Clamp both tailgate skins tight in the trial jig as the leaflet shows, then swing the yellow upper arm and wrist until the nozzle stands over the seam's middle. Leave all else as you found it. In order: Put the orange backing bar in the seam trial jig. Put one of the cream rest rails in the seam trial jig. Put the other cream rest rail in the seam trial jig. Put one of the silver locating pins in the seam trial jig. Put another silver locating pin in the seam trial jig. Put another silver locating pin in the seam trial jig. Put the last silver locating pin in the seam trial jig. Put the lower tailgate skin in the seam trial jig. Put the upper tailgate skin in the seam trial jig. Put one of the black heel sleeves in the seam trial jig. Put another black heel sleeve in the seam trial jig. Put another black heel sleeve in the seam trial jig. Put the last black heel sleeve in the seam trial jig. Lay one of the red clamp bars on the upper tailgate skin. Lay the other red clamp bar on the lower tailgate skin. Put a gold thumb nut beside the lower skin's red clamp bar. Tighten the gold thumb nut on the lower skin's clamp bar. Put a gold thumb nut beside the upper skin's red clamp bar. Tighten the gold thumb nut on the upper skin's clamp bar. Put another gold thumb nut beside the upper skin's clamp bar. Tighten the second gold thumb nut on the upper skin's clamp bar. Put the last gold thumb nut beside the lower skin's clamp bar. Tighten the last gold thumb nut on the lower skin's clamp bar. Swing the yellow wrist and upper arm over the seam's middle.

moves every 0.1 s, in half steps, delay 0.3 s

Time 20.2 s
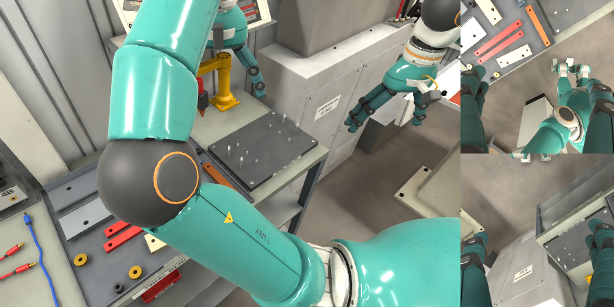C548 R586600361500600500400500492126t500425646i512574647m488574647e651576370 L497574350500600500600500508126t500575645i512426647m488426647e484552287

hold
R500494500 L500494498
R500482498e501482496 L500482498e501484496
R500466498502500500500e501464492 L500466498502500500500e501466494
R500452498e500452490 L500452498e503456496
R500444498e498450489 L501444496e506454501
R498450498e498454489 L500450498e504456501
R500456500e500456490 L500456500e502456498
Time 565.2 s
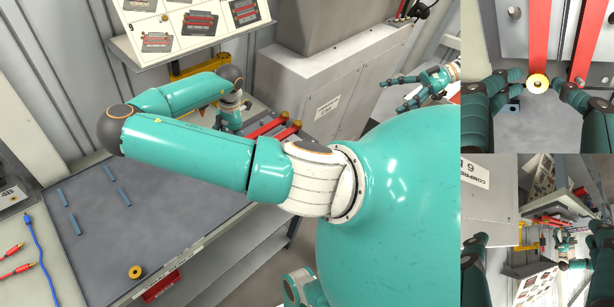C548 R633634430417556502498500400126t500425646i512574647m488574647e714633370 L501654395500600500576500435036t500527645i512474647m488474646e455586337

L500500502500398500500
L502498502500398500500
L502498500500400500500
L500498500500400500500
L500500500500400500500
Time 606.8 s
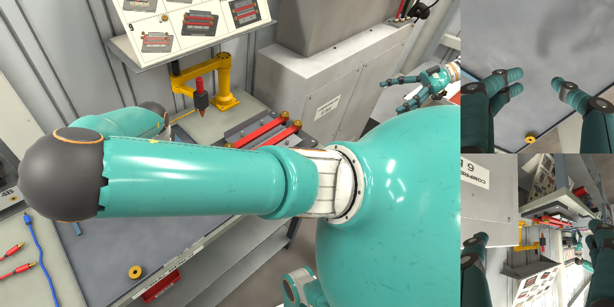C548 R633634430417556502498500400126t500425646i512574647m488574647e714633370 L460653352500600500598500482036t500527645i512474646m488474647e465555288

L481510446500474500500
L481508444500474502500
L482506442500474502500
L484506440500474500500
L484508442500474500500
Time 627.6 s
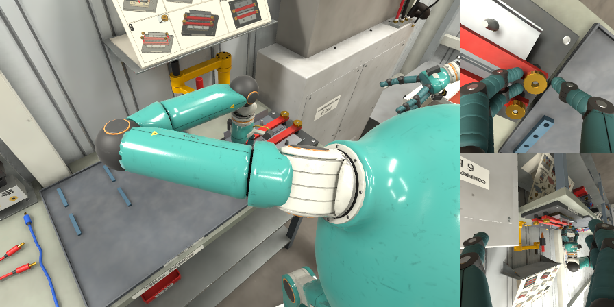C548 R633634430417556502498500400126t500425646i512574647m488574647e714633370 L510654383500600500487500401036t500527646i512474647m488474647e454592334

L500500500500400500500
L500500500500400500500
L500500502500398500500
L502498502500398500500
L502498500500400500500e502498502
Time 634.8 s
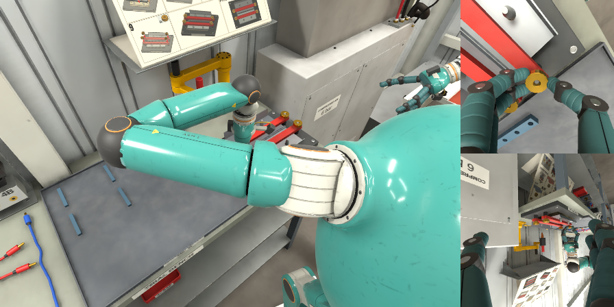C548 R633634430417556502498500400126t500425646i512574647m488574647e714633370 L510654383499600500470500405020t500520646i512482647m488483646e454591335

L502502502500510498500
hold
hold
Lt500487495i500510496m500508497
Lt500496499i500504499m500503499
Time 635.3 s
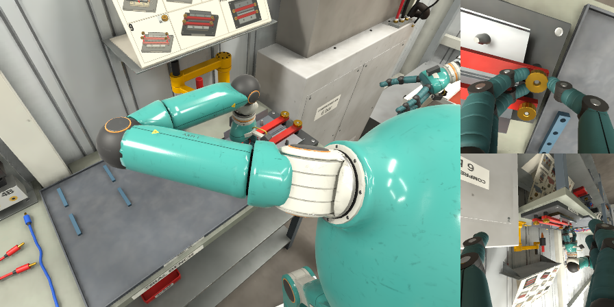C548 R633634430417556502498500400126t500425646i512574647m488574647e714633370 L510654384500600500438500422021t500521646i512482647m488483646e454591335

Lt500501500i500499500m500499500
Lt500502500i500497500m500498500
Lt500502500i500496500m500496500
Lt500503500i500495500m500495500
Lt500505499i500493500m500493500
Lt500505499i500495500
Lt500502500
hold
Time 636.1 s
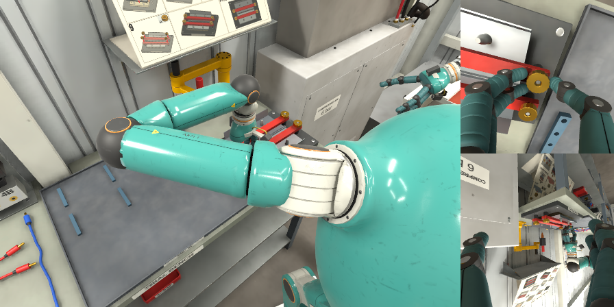C548 R633634430417556502498500400126t500425646i512574647m488574647e714633370 L511654384500600501438501422029t500525646i512478647m488479646e454591335

Lt500499500
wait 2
L500500500500478502500
L500500500500454502500
L502500500500430500500
L502500500500410498500e500496500
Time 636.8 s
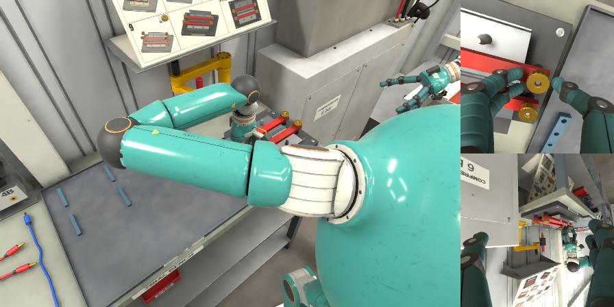C548 R633634430417556502498500400126t500425646i512574647m488574647e714633370 L511654384500600500443500418036t500527645i512474647m488474646e454591335

L500500500500402500500e500494500
L500498500500400500500
L500498500500400500500
L500500500500400500500
L500500500500400500500
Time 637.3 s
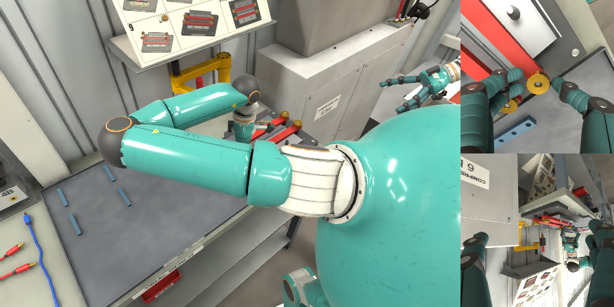C548 R633634430417556502498500400126t500425646i512574647m488574647e714633370 L511654384499600500511500401036t500527645i512474647m488474646e454591335

L500500500500398500500
L500500500500400500500e500498500
L500500500500400500500e498496500
L500498500500400500500e498498500
L500500500500400500500
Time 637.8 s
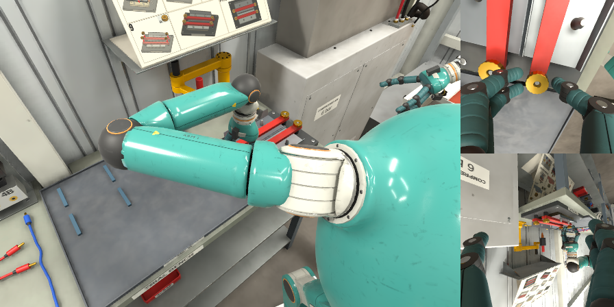C548 R633634430417556502498500400126t500425646i512574647m488574647e714633369 L511654383500600500588500452036t500527645i512474647m488474646e454592335

L500498500500398500500
L500500500500400500500
L500500500500400500500
L500500500500398500500
L500500500500400500500
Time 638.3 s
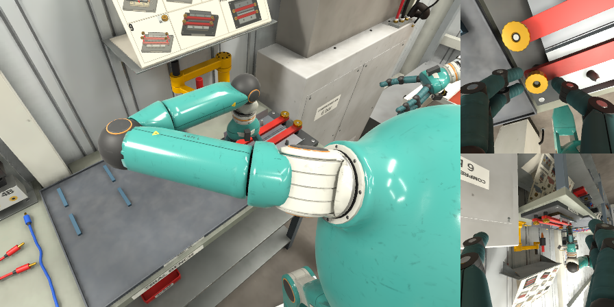C548 R633634430417556502498500400126t500425646i512574647m488574647e714633370 L511654383500600500586500551036t500527645i512474647m488474646e454593335

L500502500500400500500e500498500
L500502500500400500500e500496500
L500500500500400500500
L500500500500400500500
L500500500500400500500
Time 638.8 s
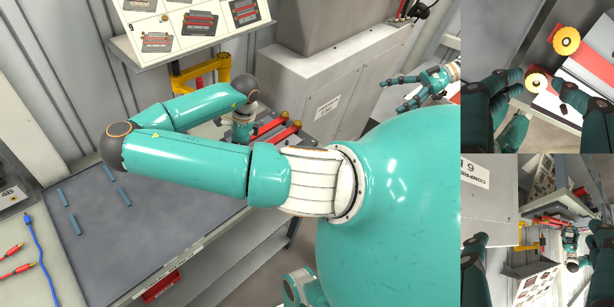C548 R633634430417556502498500400126t500425646i512574647m488574647e714633370 L511654384500600500518500598036t500527645i512474647m488474646e454593335

L500500498500398500500
L500500498500400500500
L500500500500400500500e502500502
L500502502500400500500e502498502
L500500502500400500500
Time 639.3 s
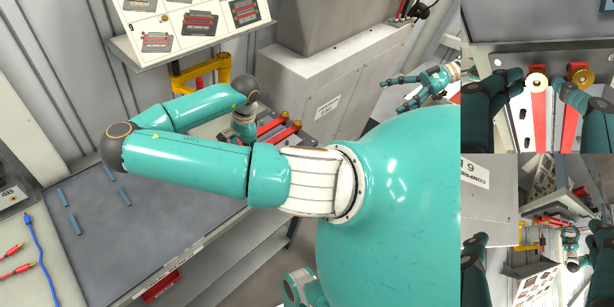C548 R633634430417556502498500400126t500425646i512574647m488574647e714633370 L511654383500600500430500571036t500527645i512474647m488474646e454594335

L502500500500404500500
L500500500500420500500
L500498500500442500500
L500500500500470500500
L500500500
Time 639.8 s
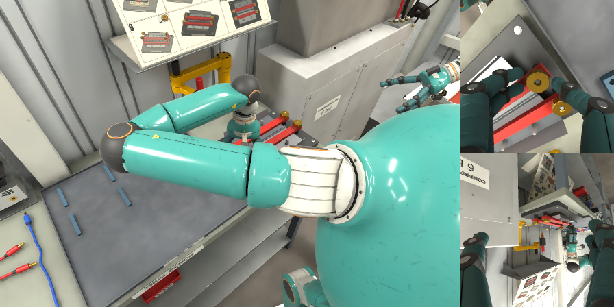C548 R633634430417556502498500400126t500425646i512574647m488574647e714633370 L511654384500600500401500488036t500527645i512474647m488474646e454595335

L500500500500498500500
hold
hold
Lt500496500i500505500m500503501
Lt500495500m500504501
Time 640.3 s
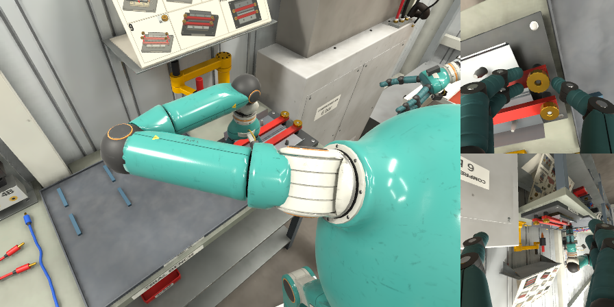C548 R633634430417556502498500400126t500425646i512574647m488574647e714633370 L511654384500600500405500468036t500527645i512474647m488474646e454595335

Li500505500
Lt500495500i500505500m500506500
Lt500501500i500505500m500506500
L500500500t500501500i500505500m500506500
Li500505500m500506500
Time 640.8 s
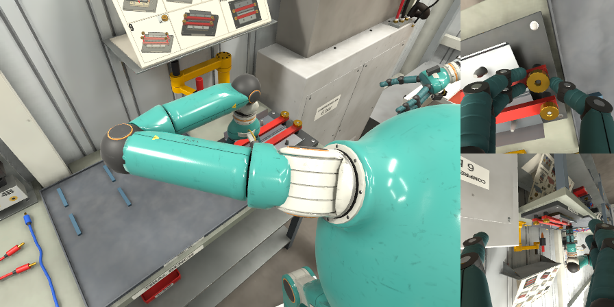C548 R633634430417556502498500400126t500425646i512574647m488574647e714633370 L511654384499600500405500469026t500523646i512480647m488480647e454595335

Li500501500m500506500
Lt500499499i500502499m500502499
Lt500492498i500506498m500505498
Lt500487496i500510496m500508496
Lm500509496
Li500510497m500510497
L500500500500504500500
L500500500500522500500m500509497
L500500500500544500500
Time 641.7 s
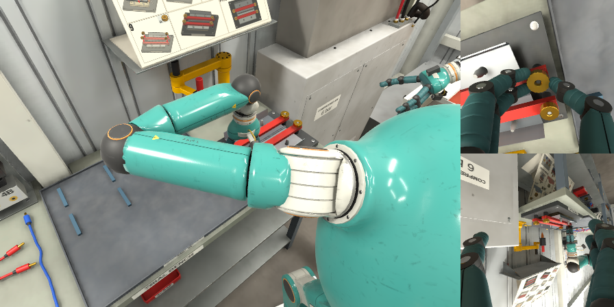C548 R633634430417556502498500400126t500425646i512574647m488574647e714633370 L511654384500600500405500469021t500523645i512484646m488485647e454595335

L500500500500570500500
L500500500500590500500
L500500500500600500500e500490502
L500500500500600500500
L500500502500600500500
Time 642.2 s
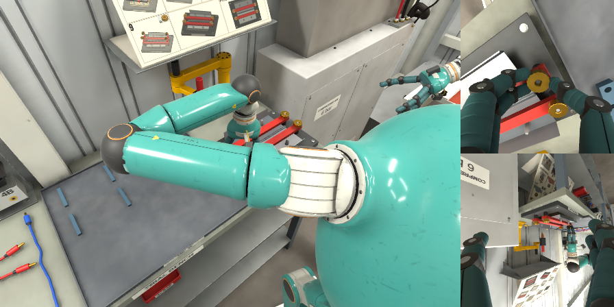C548 R633634430417556502498500400126t500425646i512574647m488574647e714633370 L511654384500600500400500509021t500523645i512484647m488485647e454595335

L500500502500602500500t500487496i500511496m500510496
L500500502500600500500t500489496i500511496
L500500502500600500500t500487496i500512496m500511496
L500500502502602500500t500486495i500513495m500512495e500492500
L499500504502602500500t500485495i500514495m500513495e500492500
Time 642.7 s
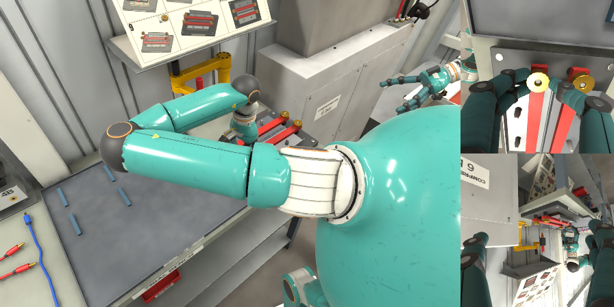C548 R633634430417556502498500400126t500425646i512574647m488574647e714633370 L511654383500600500449500586021t500522645i512483647m488485647e454594335

L499500504500600500500e500496500
L499502504500602500500e500498500
L499502504500602500500
L499500504500602498500
L499500504500600498500
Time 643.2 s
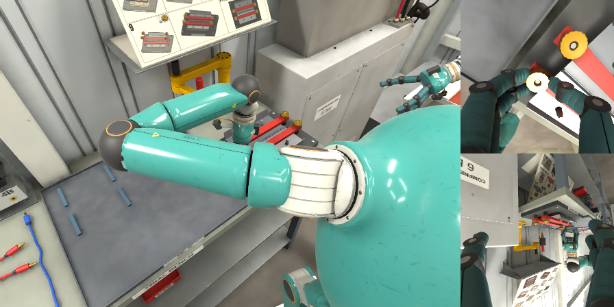C548 R633634430417556502498500400126t500425646i512574647m488574647e714633370 L511654383500600500541500591020t500522645i512483647m488485647e454593335

L501500504502600498500
L502500502502602500500
L502500502502600500500
L501500504500602500500e500494502
L501500504500602498500e501492504
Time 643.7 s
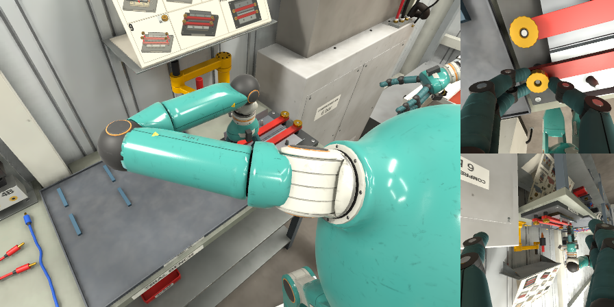C548 R633634430417556502498500400126t500425646i512574647m488574647e714633370 L511654383500600500598500520020t500522645i512483647m488485647e454593335

L504500503500600498500e500496502
L504500503500602500500e502500502
L504500503500602500500e502498502
L504500503500600498500
L504498501500600498500
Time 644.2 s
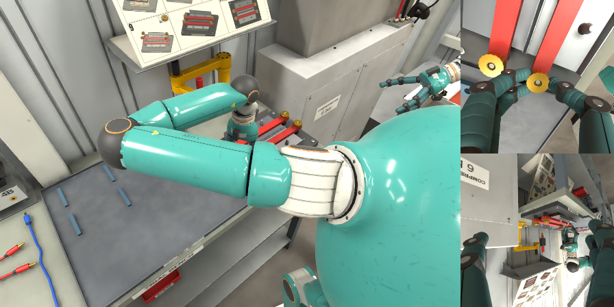C548 R633634430417556502498500400126t500425646i512574647m488574647e714633370 L510654383500600500573500432020t500522645i512484647m488485647e454591335

L504500501500602500500
L504500501500602500500
L502498500500598500500
L502500500500580500500
L502500500500556500500t500487496i500512496m500511496
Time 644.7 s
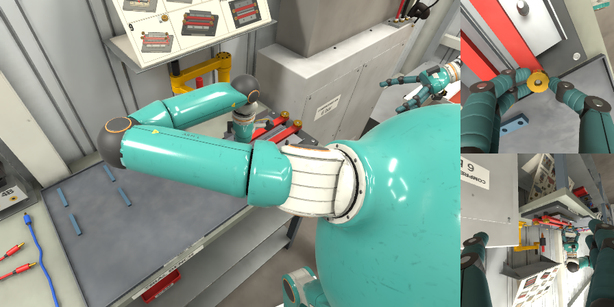C548 R633634430417556502498500400126t500425646i512574647m488574647e714633369 L510654384499600500487500401020t500522645i512484647m488485647e454591335

L500500500500530500500t500490497i500510497m500509497
L500500500500510500500
Li500510496
hold
Lt500492497i500508497m500507497
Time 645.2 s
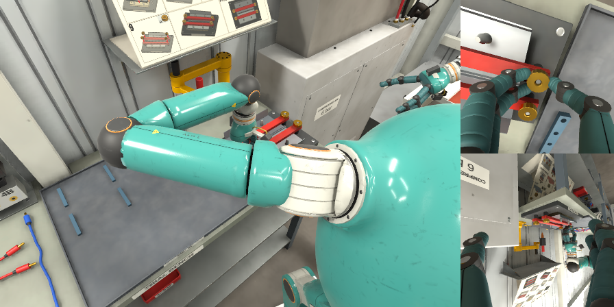C548 R633634430417556502498500400126t500425646i512574647m488574647e714633369 L511654384500600500437500422021t500523645i512484647m488485647e454591335

Lt500497499i500503499m500502499
Lt500501500i500499500m500499500
Lt500502500i500498500m500498500
Lt500503500i500497500m500497500
Lt500504500i500496500m500496500
Lt500506500i500491500m500489500
Lt500502500i500493500m500491500
Lt500499500m500494500
Lt500498500
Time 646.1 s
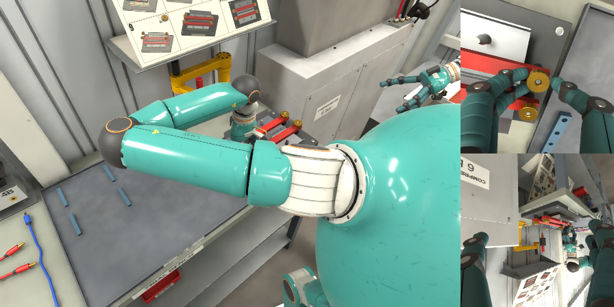C548 R633634430417556502498500400126t500425646i512574647m488574647e714633369 L511654384499600500437500422035t500529646i512477647m488477647e454591335

hold
hold
L502500500500480500500
L502500500500454500500e500496502
L502502498500430500500e500496502
L500500498500410500500
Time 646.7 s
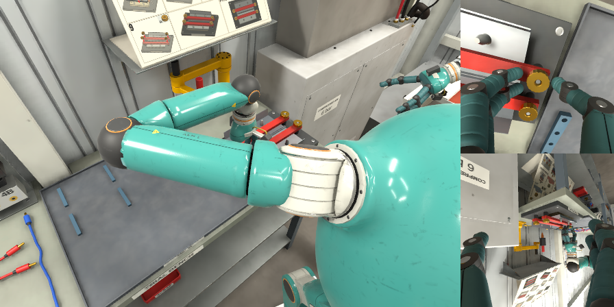C548 R633634430417556502498500400126t500425646i512574647m488574647e714633369 L511654384499600500442500419037t500528646i512473647m488474647e454592335

L500500500500402498500
L500500500500400498500
L500500500500398500500
L500500500500400500500
L500500500500398500500e500498500
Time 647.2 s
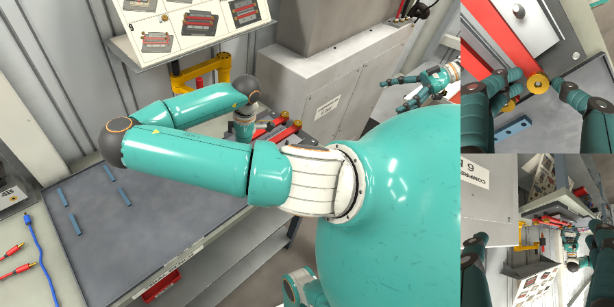C548 R633634430417556502498500400126t500425646i512574647m488574647e714633370 L511654384500600500520500402037t500528646i512473647m488474647e454592335

L500500500500400500500e500496500
L502500500500400500500e500498500
L502500498500400500500e500502500
L500500498500400500500
L500502500500400500500
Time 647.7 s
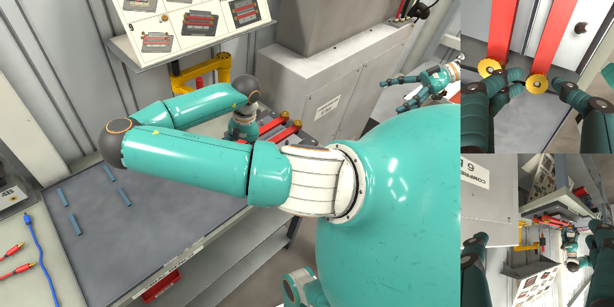C548 R633634430417556502498500400126t500425646i512574647m488574647e714633369 L511654383500600500591500459037t500528646i512473647m488474647e454592335

L502500500502400500500
L502500500500398500500
L500500500500400500500
L498500500500400500500e500498502
L500500500500398500500e500496502
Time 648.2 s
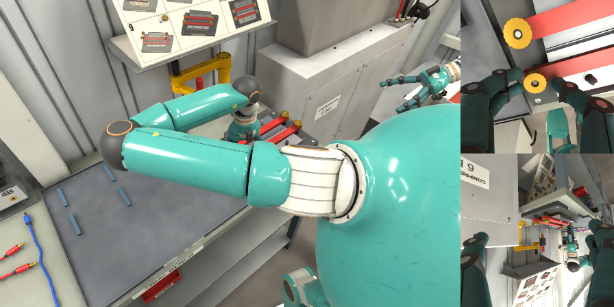C548 R633634430417556502498500400126t500425646i512574647m488574647e714633369 L512654383500600500581500558037t500528646i512473647m488474647e454593335

L500498500500400500500
L500498500500398500500
L500502500500400500500
L500500502500400500500
L500500500500398500500
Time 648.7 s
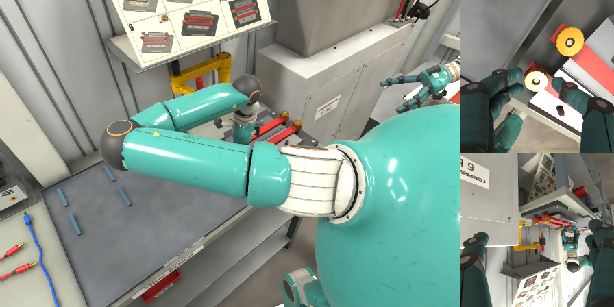C548 R633634430417556502498500400126t500425646i512574647m488574647e714633370 L512654383500600500510500600037t500528646i512473647m488474647e454594335

L500500498500398500500
L500500498500400500500e500498502
L500500500500400500500e500496502
L500500502500400500500e502500502
L500500502500400500500
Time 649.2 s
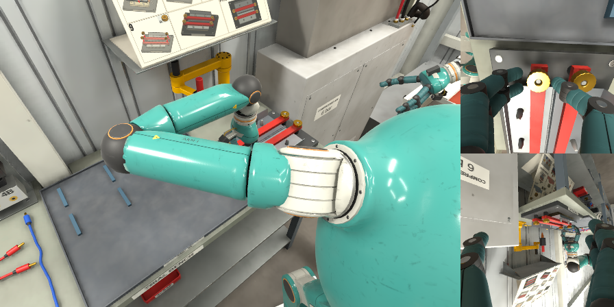C548 R633635430417556501498500400126t500425646i512574647m488574647e714633370 L512655383499600500419500558037t500528646i512473647m488474647e454595335

L500502500498402500500
L500500500500420500500
L502500500500444500500
L502500498500468500500
hold
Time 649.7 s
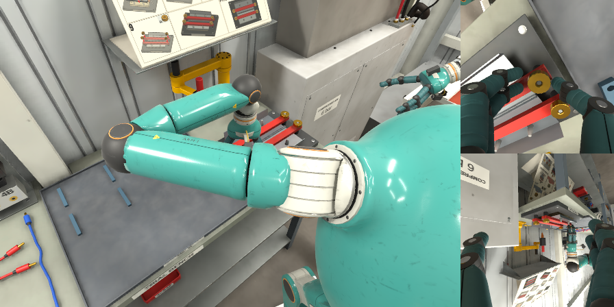C548 R633634430417556502498500400126t500425646i512574647m488574647e714633370 L511654384500600499401499483037t500528646i512473647m488474647e454596336

hold
hold
L496500501t500495500i500506500m500506500
L494498501
Lt500495500i500506500m500506500
L498500500t500495500i500506500m500506500
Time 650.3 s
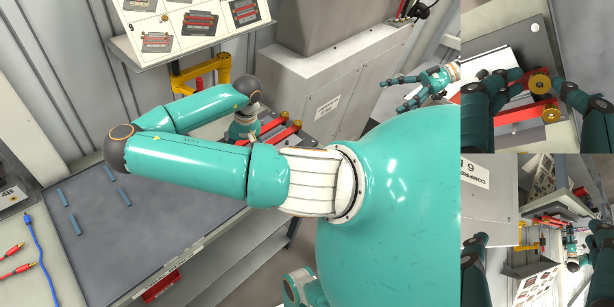C548 R633634430417556502498500400126t500425646i512574647m488574647e714633370 L512654384500600499405499470037t500527646i512473647m488474647e454596336

Lt500499500i500506500m500506500
Li500506500m500506500
Lt500496499i500503499m500503499
Lt500489496i500507497m500507497
L498500500500504500500t500482493i500510495m500511495
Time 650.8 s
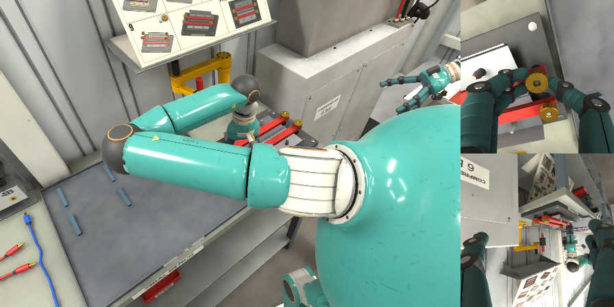C548 R633634430417556502498500400126t500425646i512574647m488574647e714633370 L511654384500600499405500470024t500523646i512482648m488482648e454595335

L498500500500522500500t500482493i500512495m500512495
L500500500500544500500i500513495m500513495
L500500500500568500500
L500500500500590500500
L500500502500598500500e500492500
L500500502500600500500e500490502
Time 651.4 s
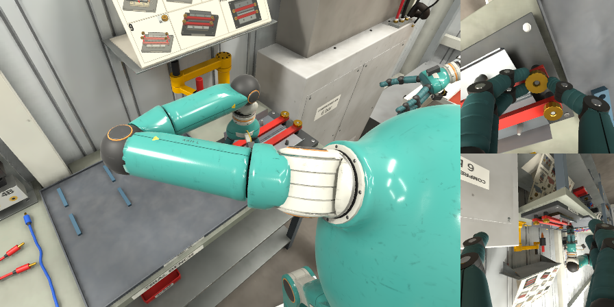C548 R633634430417556502498500400126t500425646i512574647m488574647e714633370 L511654384500600499400500493021t500520645i512482646m488483647e454595335

L500500502500600500500
L500498500500600500500
L500498502500600500500
L500500502500600500500
L500498500500600500500
